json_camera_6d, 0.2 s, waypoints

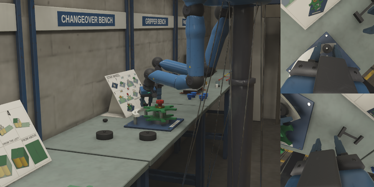R 115 21 2487, 1 99 17, -24 -16 96, 46. L 34 65 2366, -11 79 60, 96 -6 26, 41. Base. Camera 571, -1 -99 -17
{"right": {"position": [0.115, 0.021, 2.487], "rotation": [-0.970, 0.051, -0.237, -0.242, -0.159, 0.957], "gripper": 0.046}, "left": {"position": [0.034, 0.065, 2.366], "rotation": [-0.241, -0.605, 0.759, 0.964, -0.061, 0.258], "gripper": 0.041}, "base": [0.000, 0.000, 0.000]}

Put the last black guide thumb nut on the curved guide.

{"right": {"position": [0.115, 0.021, 2.487], "rotation": [-0.970, 0.051, -0.237, -0.242, -0.159, 0.957], "gripper": 0.046}, "left": {"position": [0.034, 0.060, 2.365], "rotation": [-0.241, -0.605, 0.759, 0.964, -0.060, 0.258], "gripper": 0.041}, "base": [0.000, 0.000, 0.000]}
